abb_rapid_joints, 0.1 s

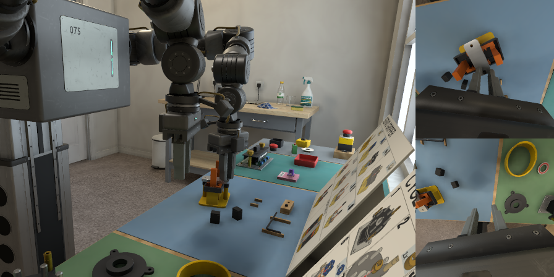R joints 110 19 -112 120 -67 8 3, 440 -138 160, 0 0 -100, 11 -99 0, 30. L joints 95 12 -110 103 -70 1 148, 480 94 77, 0 0 -100, 52 85 0, 16. Torso joints 733. Base. Camera 654 -676 361, -28 93 -23, 95 30 4
T_ROB_R: MoveAbsJ [109.8,19.3,-112.5,120.3,-67.3,8.5,2.5], vmax, fine, tool0;
T_ROB_R: g_MoveTo 30.1;
T_ROB_L: MoveAbsJ [95.4,12.2,-110.2,102.9,-70.4,0.9,148.4], vmax, fine, tool0;
T_ROB_L: g_MoveTo 16.2;
Set_torso [733.1];
Set_base [0.0,0.0,0.0];

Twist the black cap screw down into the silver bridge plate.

T_ROB_R: MoveAbsJ [109.8,19.4,-112.5,120.4,-67.3,8.5,2.6], vmax, fine, tool0;
T_ROB_L: MoveAbsJ [94.8,12.4,-109.3,102.7,-71.3,0.6,154.9], vmax, fine, tool0;
Set_base [0.1,0.0,0.0];
